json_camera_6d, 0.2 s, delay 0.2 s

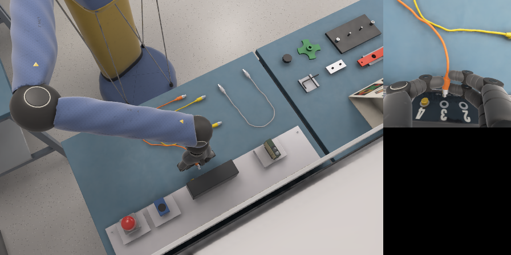R 17 137 1254, 0 34 94, 87 -47 17, 6, tips 0 -17 158, 15 11 160, -15 13 160. Camera 1274, 1 -34 -94
{"arm": {"position": [0.017, 0.137, 1.254], "rotation": [-0.498, -0.815, 0.297, 0.867, -0.467, 0.174], "gripper": 0.006, "thumb": [0.000, -0.017, 0.158], "index": [0.015, 0.011, 0.160], "middle": [-0.015, 0.013, 0.160]}}

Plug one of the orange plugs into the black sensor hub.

{"arm": {"position": [0.026, 0.151, 1.251], "rotation": [-0.511, -0.808, 0.293, 0.860, -0.479, 0.177], "gripper": 0.000, "thumb": [0.000, -0.001, 0.149], "index": [0.015, -0.001, 0.153], "middle": [-0.015, -0.001, 0.153]}}
